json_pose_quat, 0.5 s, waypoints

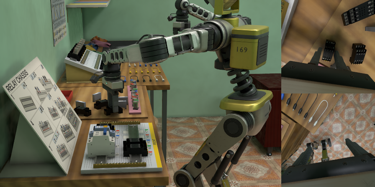R 384 -242 204, 0 0 -100, 0 -100 0, 110. L 339 414 34, 0 0 -100, 87 -50 0, 41. Base. Camera -574 1546 515, 54 -79 -28, -83 -56 -1
{"right": {"position": [0.384, -0.242, 0.204], "rotation": [0.000, -1.000, 0.000, 0.000], "gripper": 0.110}, "left": {"position": [0.339, 0.414, 0.034], "rotation": [0.001, 0.866, 0.500, -0.001], "gripper": 0.041}, "base": [0.000, 0.000, 0.000]}

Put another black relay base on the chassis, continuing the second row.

{"left": {"gripper": 0.001}}
